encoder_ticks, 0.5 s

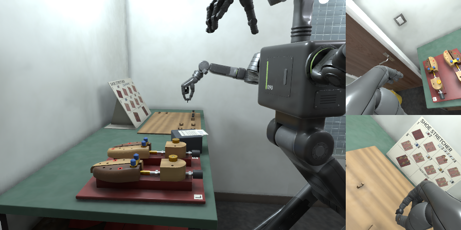R joints 116 119 -102 100 91 -65 -19, 270 -625 151, 0 0 -100, 100 -3 0, 3, tips 15 34 124, 16 60 126, 6 44 66, -10 41 59, -21 41 53. L joints 135 55 -80 117 98 -104 67, 356 223 446, 0 0 -100, -100 -10 0, 96, tips 15 12 123, 21 -106 124, 4 -106 125, -13 -107 122, -28 -104 102. Torso joints 298. Base. Camera 589 769 361, -15 -96 -22, -99 16 0
3369,3403,883,3181,3087,1304,1834,3,15,34,124,16,60,126,6,44,66,-10,41,59,-21,41,53,3584,2679,1135,3374,3166,859,2806,96,15,12,123,21,-106,124,4,-106,125,-13,-107,122,-28,-104,102,298,0,0,2048

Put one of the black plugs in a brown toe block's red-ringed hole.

3352,3303,819,3374,2922,1362,2192,0,16,41,122,16,54,124,6,44,66,-10,41,59,-21,40,53,3583,2680,1134,3376,3165,860,2807,96,15,12,123,21,-106,124,4,-106,125,-13,-107,122,-28,-104,102,298,0,0,2048
